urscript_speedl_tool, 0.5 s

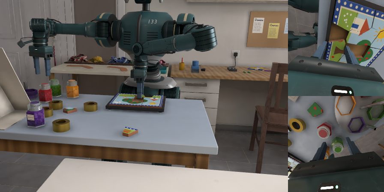R -462 219 1166, 0 100 0, -86 0 52, 61. L -11 311 1154, 0 100 0, -11 0 -99, 57. Base. Camera 343, 0 27 96, 100 -2 0

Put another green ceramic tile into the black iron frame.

speedl(in_tool([0.000, 0.000, 0.000, 0.00, 0.00, 0.00]), a=5) # right
rq_move(113) # right
speedl(in_tool([0.001, 0.030, -0.037, 0.00, 0.00, 0.02]), a=5) # left
rq_move(117) # left
set_base([0.000, 0.000, 0.000])
